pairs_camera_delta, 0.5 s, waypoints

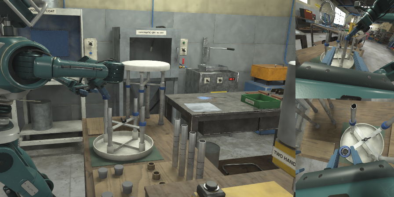R -226 -16 1412, 40 75 52, 60 21 -77, 35. L -331 -37 1553, 68 20 -70, -73 16 -67, 56. Base. Camera 607, 2 -97 -25

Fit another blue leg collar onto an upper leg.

R: position x=-1 y=+7 z=+1 grip=-34 | L: position x=+0 y=+0 z=+0 | base forward=+0 left=+0 turn_left=+0.0
